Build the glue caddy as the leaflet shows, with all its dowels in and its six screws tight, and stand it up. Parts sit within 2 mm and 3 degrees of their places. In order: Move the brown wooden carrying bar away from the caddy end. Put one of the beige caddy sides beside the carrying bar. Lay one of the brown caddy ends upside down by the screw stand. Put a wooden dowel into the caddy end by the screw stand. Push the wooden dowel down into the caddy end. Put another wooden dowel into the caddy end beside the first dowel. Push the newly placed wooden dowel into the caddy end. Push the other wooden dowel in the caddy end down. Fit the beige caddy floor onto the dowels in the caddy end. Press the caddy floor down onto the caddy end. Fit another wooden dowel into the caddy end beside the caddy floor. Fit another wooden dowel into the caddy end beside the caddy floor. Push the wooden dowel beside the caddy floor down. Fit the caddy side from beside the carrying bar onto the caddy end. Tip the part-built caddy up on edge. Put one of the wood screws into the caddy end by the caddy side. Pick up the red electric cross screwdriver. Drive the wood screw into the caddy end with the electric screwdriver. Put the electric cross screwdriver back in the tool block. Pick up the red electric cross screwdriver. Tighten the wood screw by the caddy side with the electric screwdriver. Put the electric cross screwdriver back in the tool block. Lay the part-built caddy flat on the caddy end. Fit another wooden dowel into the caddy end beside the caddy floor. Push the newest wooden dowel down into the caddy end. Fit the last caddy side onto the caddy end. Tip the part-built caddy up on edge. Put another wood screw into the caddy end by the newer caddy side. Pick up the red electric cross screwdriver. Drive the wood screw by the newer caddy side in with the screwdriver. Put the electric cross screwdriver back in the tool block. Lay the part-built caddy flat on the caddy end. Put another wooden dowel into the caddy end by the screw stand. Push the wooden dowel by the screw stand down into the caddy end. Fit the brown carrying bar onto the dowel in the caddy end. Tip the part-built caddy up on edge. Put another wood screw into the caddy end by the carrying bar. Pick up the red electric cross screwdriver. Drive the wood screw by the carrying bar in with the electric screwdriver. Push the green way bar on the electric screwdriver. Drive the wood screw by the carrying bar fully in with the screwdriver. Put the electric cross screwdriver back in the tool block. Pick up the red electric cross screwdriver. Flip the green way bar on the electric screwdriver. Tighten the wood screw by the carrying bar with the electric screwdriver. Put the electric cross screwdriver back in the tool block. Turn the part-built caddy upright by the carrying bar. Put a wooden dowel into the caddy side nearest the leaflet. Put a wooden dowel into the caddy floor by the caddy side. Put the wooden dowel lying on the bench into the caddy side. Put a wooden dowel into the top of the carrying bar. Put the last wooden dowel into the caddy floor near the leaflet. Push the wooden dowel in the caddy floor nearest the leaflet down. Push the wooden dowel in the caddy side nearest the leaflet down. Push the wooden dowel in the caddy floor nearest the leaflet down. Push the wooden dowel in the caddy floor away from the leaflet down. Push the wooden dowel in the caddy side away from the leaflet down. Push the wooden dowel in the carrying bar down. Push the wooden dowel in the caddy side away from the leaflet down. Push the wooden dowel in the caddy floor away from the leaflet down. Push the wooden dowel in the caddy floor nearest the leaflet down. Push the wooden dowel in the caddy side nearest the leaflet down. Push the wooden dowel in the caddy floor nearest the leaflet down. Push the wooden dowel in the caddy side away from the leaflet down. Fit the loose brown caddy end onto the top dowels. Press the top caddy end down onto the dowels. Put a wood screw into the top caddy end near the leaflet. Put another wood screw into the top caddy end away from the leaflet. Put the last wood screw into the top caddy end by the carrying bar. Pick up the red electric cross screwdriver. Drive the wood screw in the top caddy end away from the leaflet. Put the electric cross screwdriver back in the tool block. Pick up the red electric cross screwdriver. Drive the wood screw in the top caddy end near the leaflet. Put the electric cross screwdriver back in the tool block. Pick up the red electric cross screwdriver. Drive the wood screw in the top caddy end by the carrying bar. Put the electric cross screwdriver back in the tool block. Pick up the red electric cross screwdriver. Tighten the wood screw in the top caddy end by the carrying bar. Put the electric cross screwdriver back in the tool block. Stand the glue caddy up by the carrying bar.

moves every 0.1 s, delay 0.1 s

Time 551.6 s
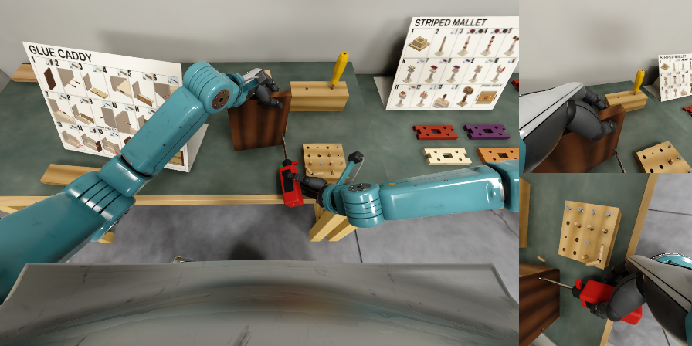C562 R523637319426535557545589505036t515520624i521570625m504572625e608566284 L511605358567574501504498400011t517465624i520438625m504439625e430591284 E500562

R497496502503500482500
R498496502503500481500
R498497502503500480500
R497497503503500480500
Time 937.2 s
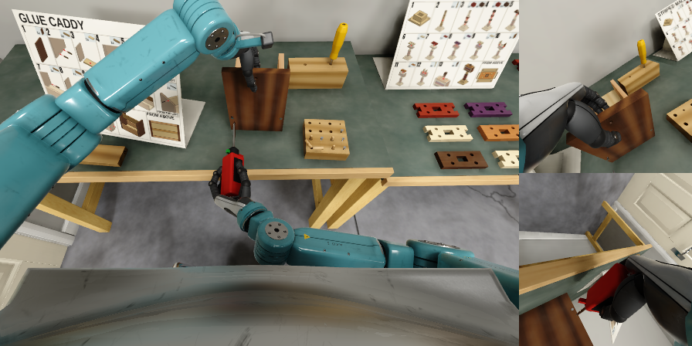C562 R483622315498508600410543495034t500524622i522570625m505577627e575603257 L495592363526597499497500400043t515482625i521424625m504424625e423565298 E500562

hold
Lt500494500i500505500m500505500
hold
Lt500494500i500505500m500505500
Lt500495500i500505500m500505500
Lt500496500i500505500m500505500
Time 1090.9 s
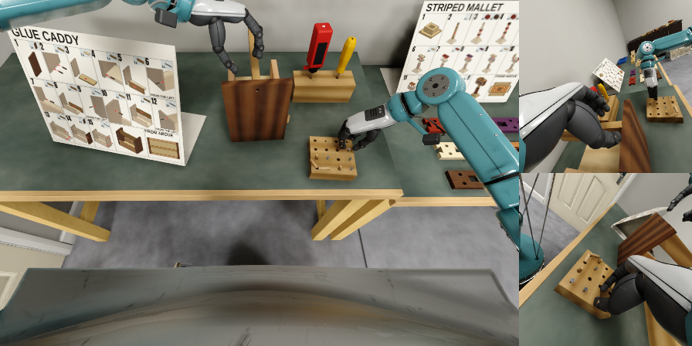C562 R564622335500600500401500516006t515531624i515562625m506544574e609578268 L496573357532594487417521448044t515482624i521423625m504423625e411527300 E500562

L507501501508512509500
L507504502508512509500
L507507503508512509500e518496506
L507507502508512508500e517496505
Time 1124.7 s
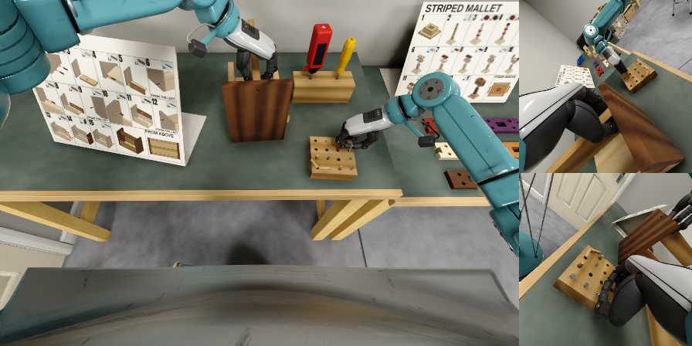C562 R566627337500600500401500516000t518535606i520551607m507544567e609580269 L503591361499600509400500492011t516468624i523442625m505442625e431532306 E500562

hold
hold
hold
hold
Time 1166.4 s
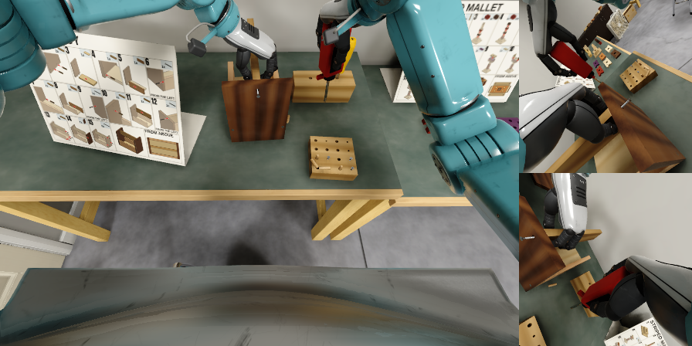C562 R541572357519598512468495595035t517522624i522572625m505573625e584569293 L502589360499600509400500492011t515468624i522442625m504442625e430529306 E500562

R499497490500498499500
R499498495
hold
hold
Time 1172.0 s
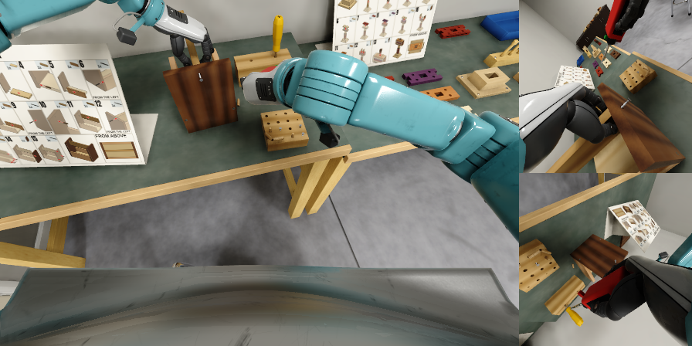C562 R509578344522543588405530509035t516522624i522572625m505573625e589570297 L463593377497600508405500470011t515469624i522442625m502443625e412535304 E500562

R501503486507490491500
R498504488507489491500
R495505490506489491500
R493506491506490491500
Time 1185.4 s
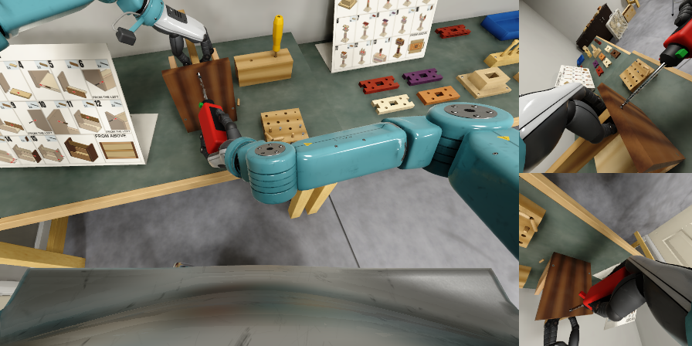C563 R477594326466501594447582480035t513522624i516572625m505573625e573570298 L461595373497600509405500470011t514468624i520442625m504442625e410537301 E500562

hold
hold
hold
hold
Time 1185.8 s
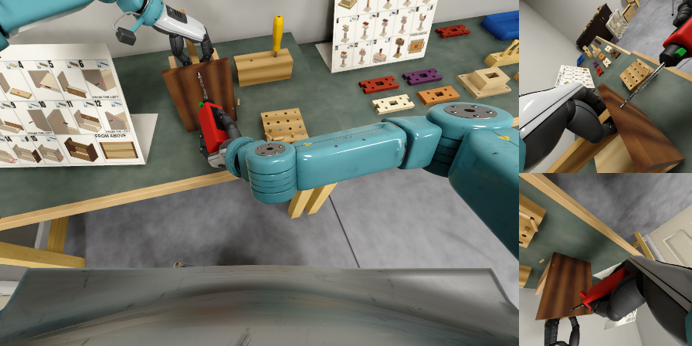C563 R477594327466501594447582480035t515522624i515572625m504572624e573570298 L461595373497600509405500470011t514468624i520442625m504442625e409537301 E500562

hold
hold
hold
Rt506546479m500483495
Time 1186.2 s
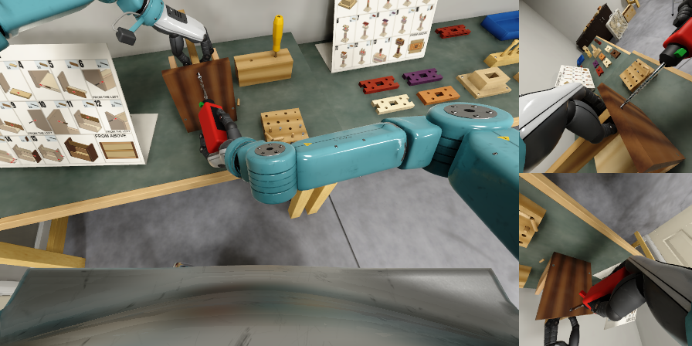C563 R477594327466501594447582480035t515522624i516572625m504572624e573570298 L461595373497600509405500470011t514468624i520442625m504442625e410537301 E500562

R500499505
hold
hold
hold
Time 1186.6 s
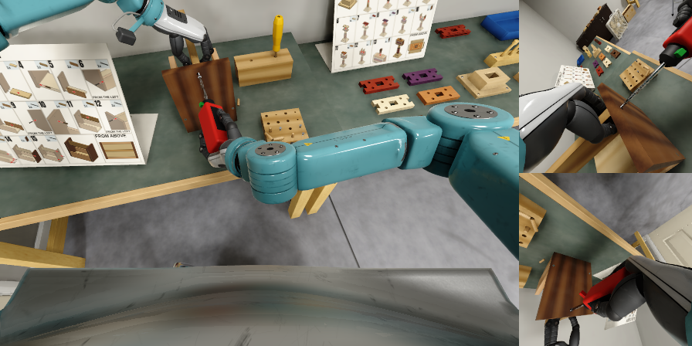C563 R477594327466501594447582480035t515522624i515572625m502572625e573570298 L461595373497600509405500470011t514468624i520442625m504442625e410537301 E500562

hold
hold
Rt505546479i505466487
hold
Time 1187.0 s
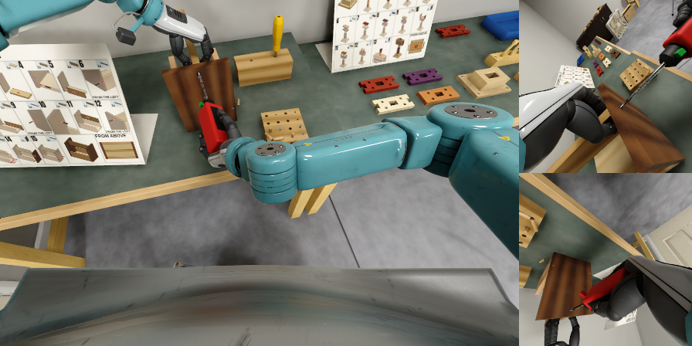C563 R477594327466501594447582480035t514522624i515572625m502572625e573570298 L461595373497600509405500470011t514468624i520442625m504442625e410537301 E500562

hold
hold
hold
hold
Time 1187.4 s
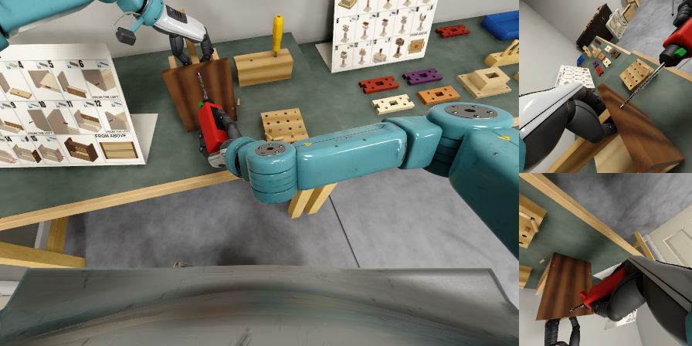C563 R477594327466501594447582480035t514522624i514572625m502572625e573570298 L461595373497600509405500470011t514468624i520442625m504442625e410537301 E500562

hold
R498498505
Rt505546479i505465486m502484494
R498498506
R498498507t505546479i502467487m501483494
Rt508545480i497470489m499480493
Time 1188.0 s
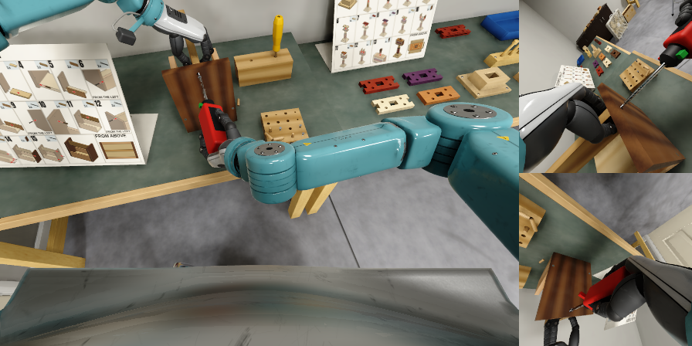C563 R477594327466502594447582479035t510523623i523571625m505574625e573570298 L461595373497600509405500470011t514468624i520442625m504442625e410537301 E500562

R499497508t511544480i493474491m498477492
R499498508t516544480i490478492m498476492
Rt518544480i494474490 L503499496
R499498508t519544480m500477492 Lt511455473
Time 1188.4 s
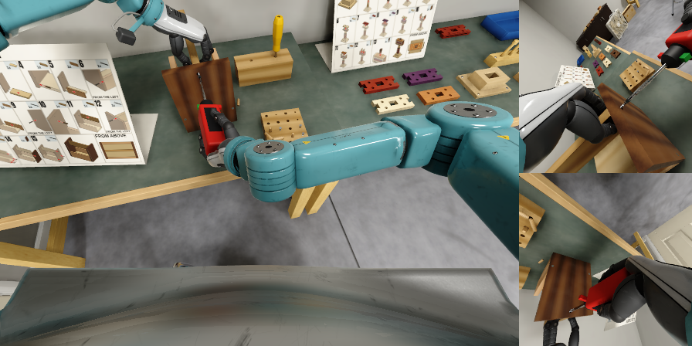C563 R477594327466502594447582479034t504524622i524570625m504576625e573570298 L461595373497600509405500470011t514468624i520442625m504442625e409537301 E500562

R499498509t519544480i496471489 L503500495
Rt514545480i496469488m501479494
R499499510
R499498510 L504500495
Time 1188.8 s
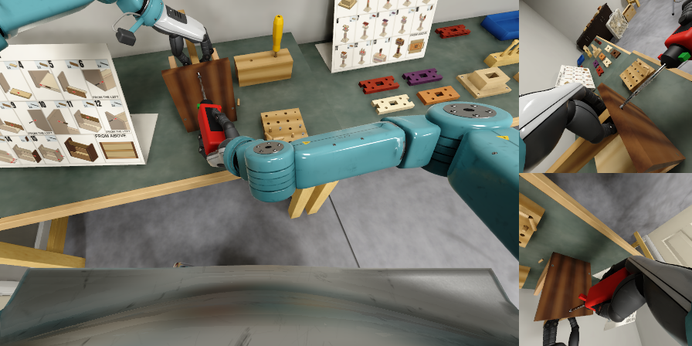C563 R476594327466502594447582479034t506523623i524570625m504576625e573570298 L461595373497600509405500470011t514468624i520442625m504442625e409537301 E500562

R499497510
R499497511
R499497511
R499497511 Lt507456475i499529484m501517492
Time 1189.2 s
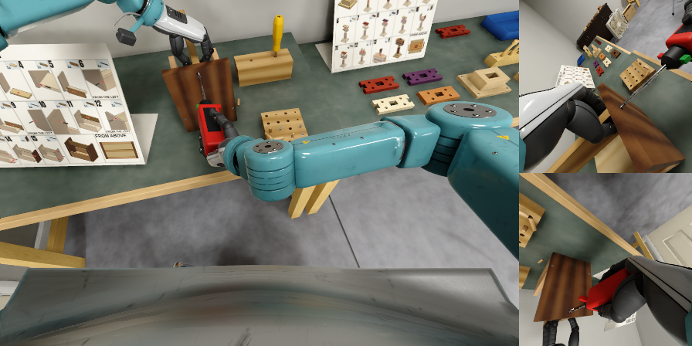C563 R476595327465502594447582479033t502524622i524569625m505576626e573570298 L461595373497600509405500470011t514468624i520442625m504442625e409537301 E500562

R499497511
R498497512
L503500495
R499497511
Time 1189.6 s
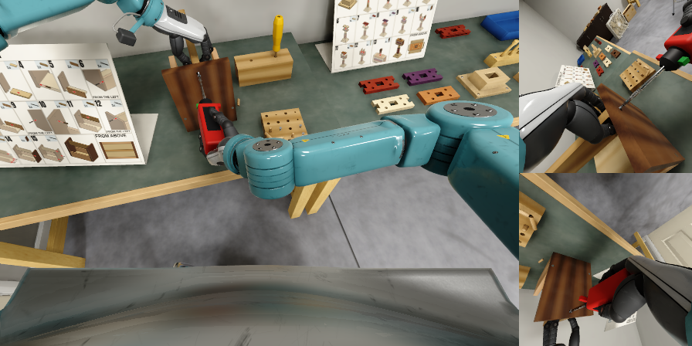C563 R476595328465502594447582479033t502524622i524569625m505576626e573569299 L461595373497600509405500470011t511468623i520442625m500442625e409537301 E500562

R499497511
hold
R499497511
hold
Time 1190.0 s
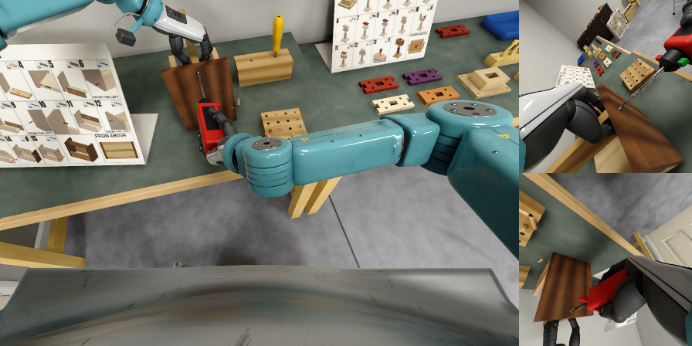C563 R476595328465502594447582479033t501524622i524569625m505577626e573569299 L461595373497600509405500470011t511468623i520442625m500442625e409537301 E500562

hold
hold
hold
hold
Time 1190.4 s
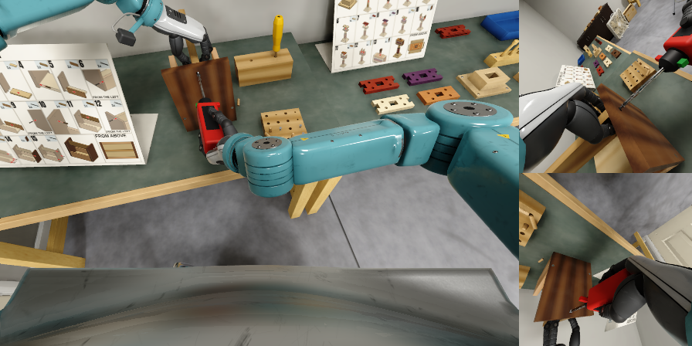C563 R476595329465502594447582479033t501524622i524568625m505577626e573569299 L461595373497600509405500469011t511468623i520442625m500442625e409537301 E500562

hold
hold
hold
hold
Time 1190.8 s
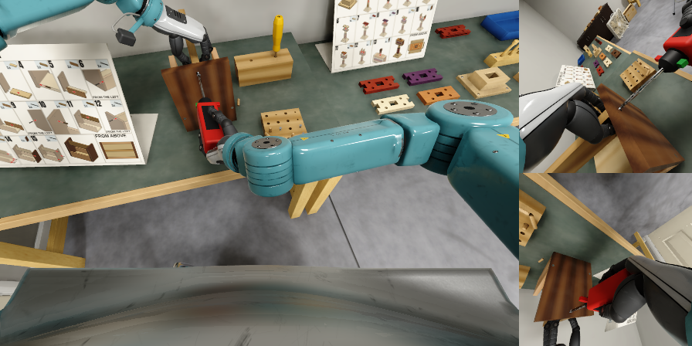C563 R476595329465502594447582479033t500525622i524568625m505577626e573569299 L461595373497600509405500469011t511468623i520442625m500442625e409537301 E500562

hold
hold
hold
hold
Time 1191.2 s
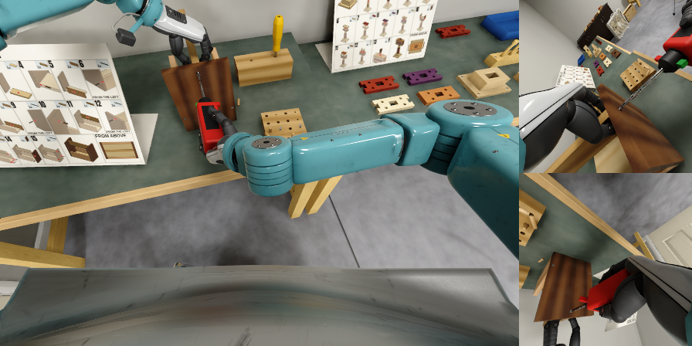C563 R476595329465502594447582479033t500525622i524568625m505577626e573569299 L461595373497600509405500469011t511468623i520442625m500442625e409537301 E500562

hold
hold
hold
hold
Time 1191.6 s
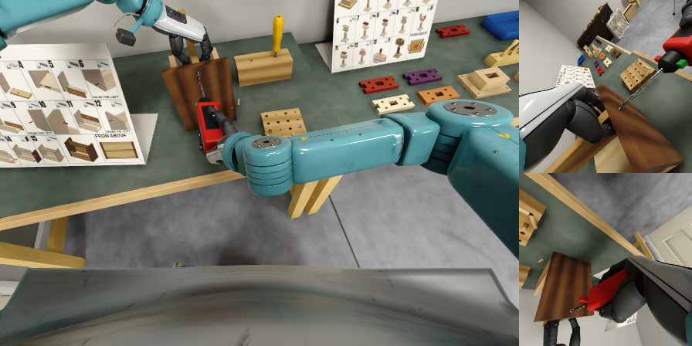C563 R476595329465502594447582479033t500525622i524568625m505577626e573569299 L461595373497600509405500469011t511468623i520442625m500442625e409537301 E500562

hold
hold
hold
hold
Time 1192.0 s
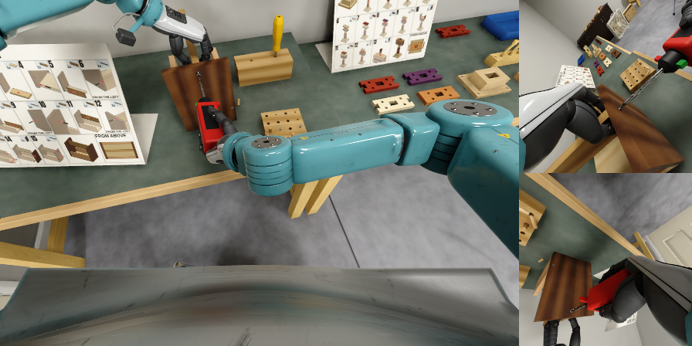C563 R476595329465502594447582479033t500525622i524568625m505577626e573569299 L461595373497600509405500469011t511468623i520442625m500442625e409537301 E500562

hold
hold
hold
hold
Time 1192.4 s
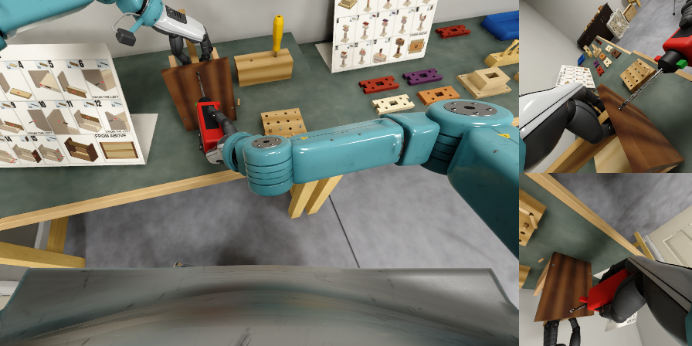C563 R476595329465502594447582479033t500525622i524568625m505577626e573569299 L461595373497600509405500469011t511468623i520442625m500442625e409537301 E500562

hold
hold
hold
hold
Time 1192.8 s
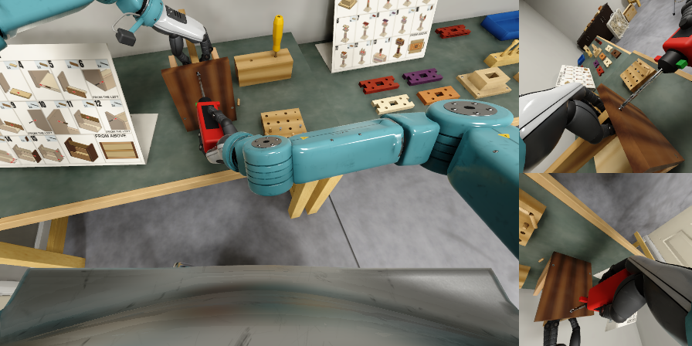C563 R476595329465502594447582479033t500525622i524568625m505577626e573569299 L461595373497600509405500469011t511468623i520442625m500441625e409537301 E500562

hold
hold
hold
R500497509
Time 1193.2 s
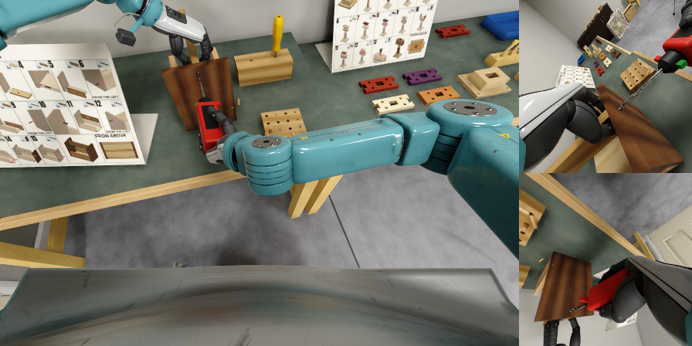C563 R476595329465502594447582479033t500525622i524568625m505577626e573569299 L461595373497600509405500469011t511468623i520442625m500442625e409537301 E500562

R499497509 L505500494
R499496510
hold
R500496511
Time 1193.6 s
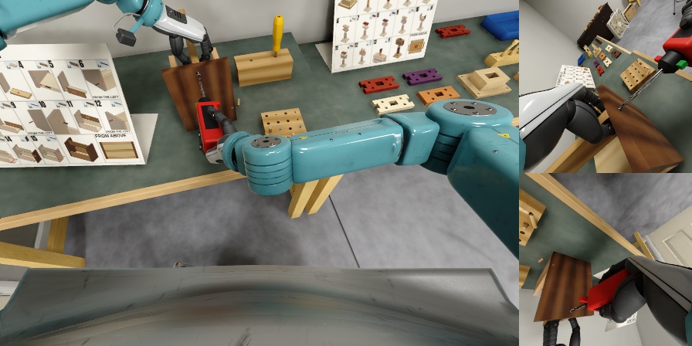C563 R476595329465502594447582479033t500525622i524568625m506577626e572569299 L461595373497600509405500469011t511468623i520442625m500441625e409537301 E500562

R500496512 L505499494
hold
R500496512 L505499493
R500496512
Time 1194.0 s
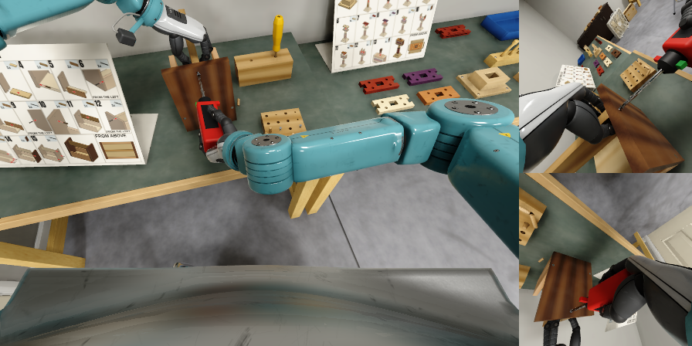C563 R476594329465502594448582478032t499525621i524568625m506577626e573569299 L461595373497600509405500469011t510468623i520442625m500441626e409537301 E500562

L505500493
R500496512
hold
hold
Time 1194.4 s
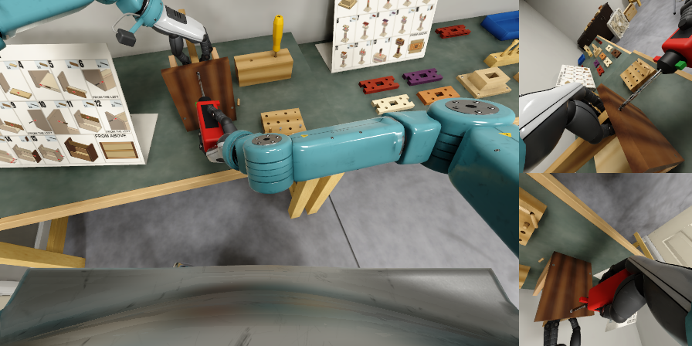C563 R476594330465503594448582478032t499525621i524568625m506577626e573568299 L461595373497600509405500469011t510468623i520442625m500441626e409537300 E500562

hold
hold
hold
hold
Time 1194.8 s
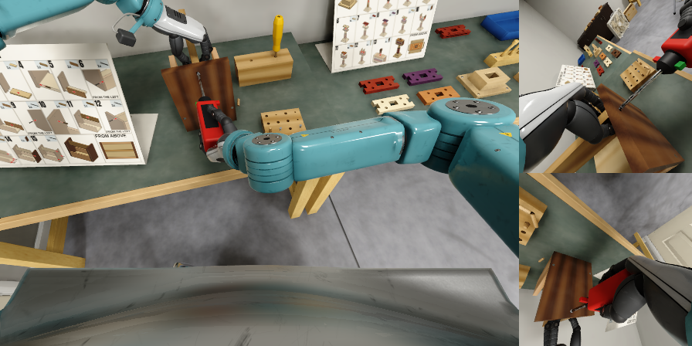C563 R476595330465503594448582478032t499525621i524568625m506577626e573568299 L461595373497600509405500469011t510468623i520442625m500441626e409537300 E500562

hold
hold
hold
hold
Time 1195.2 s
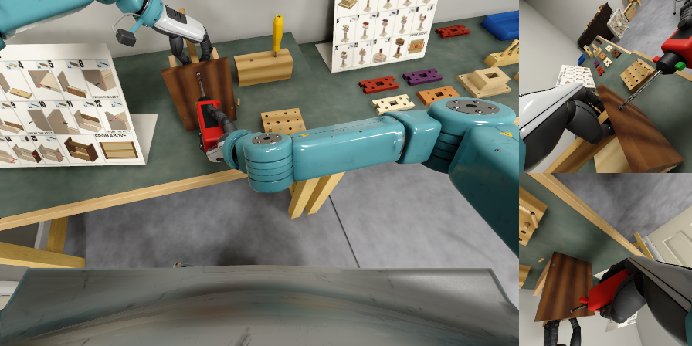C563 R476595330465503594448583478032t498525621i524567625m506577626e573568299 L461595373497600509405500469011t510468623i520442625m500441626e409537300 E500562

hold
hold
hold
hold
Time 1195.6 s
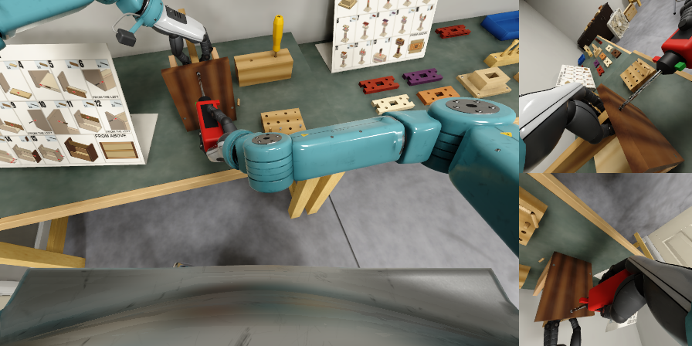C563 R476595330465503594448583478032t498525621i524567625m506577626e573568299 L461595373497600509405500469011t510468623i520442625m500441626e409537300 E500562

hold
hold
hold
hold
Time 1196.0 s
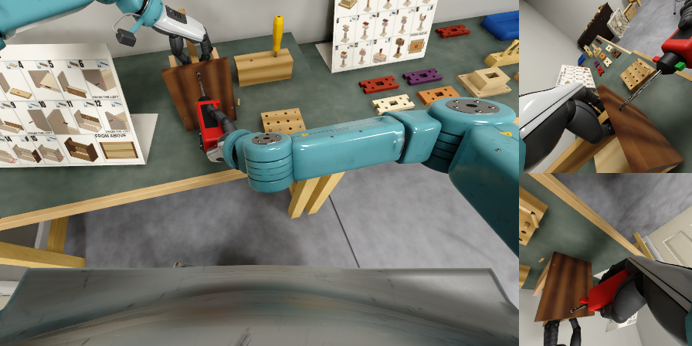C563 R476595330465503594448583478032t498525621i524567625m506577626e573568299 L461595373497600509405500469011t510468623i520442625m500441626e409537300 E500562

hold
R499495512
R499495513
R499495514 L505499492
R500494515
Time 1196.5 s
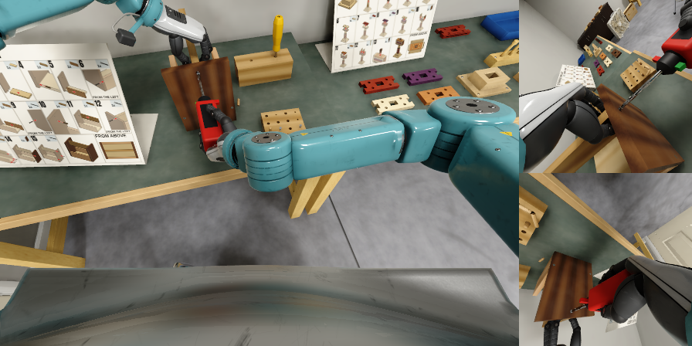C563 R476595330465503593448583478031t497525621i524567625m506577626e573568299 L461594373497600509405500469011t510468623i520442625m499441626e408537300 E500562

R500494516t522543482i496473489
R500494517 L506501491
R500494518 L507501491
R501494518
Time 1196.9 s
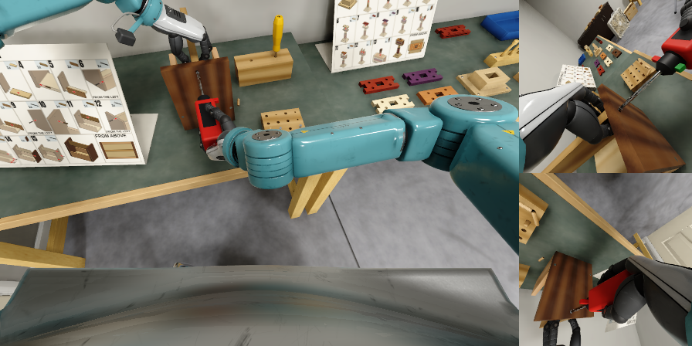C563 R475594331464503593449583477030t494525620i526564624m507577626e573567299 L461594373497599510405500469011t509467623i520442625m499441626e408536300 E500562

R501494518
L506502490
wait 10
R501496515
R501496513 L507502491
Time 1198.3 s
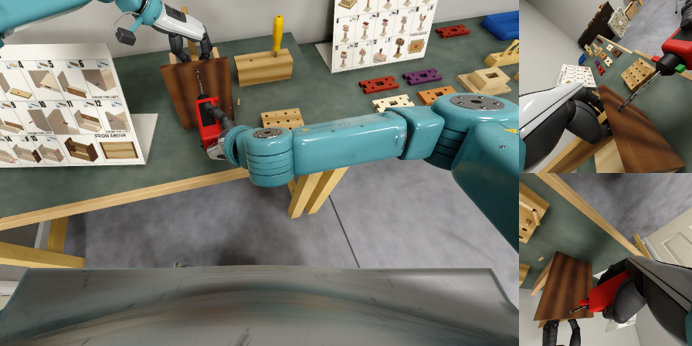C563 R476594331463503593449583477030t494526620i526564624m507577626e573567299 L461594373497599510405500468011t508467623i520442625m499441626e408536300 E500562

R501496510 L506502492
R501496507 L506502493
R501497505 L505503493
R501497503 L504503494
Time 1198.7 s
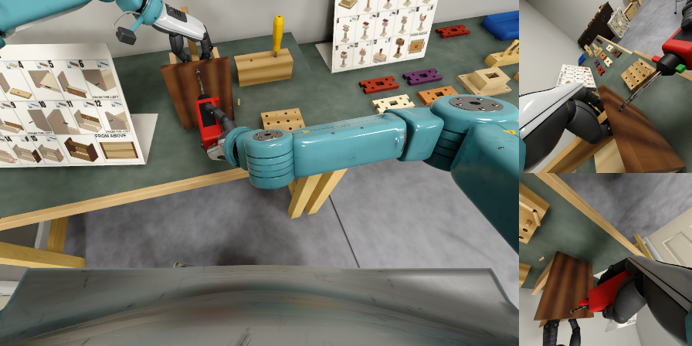C563 R476594330464503593449583478030t494525620i526564624m507577626e573568299 L461594373497600509405500469011t509468623i520442625m499441626e409536301 E500562

R501498502 L503502495
R501498501 L503502497
R502498500 L503502498
R502498499t521543482 L503501498
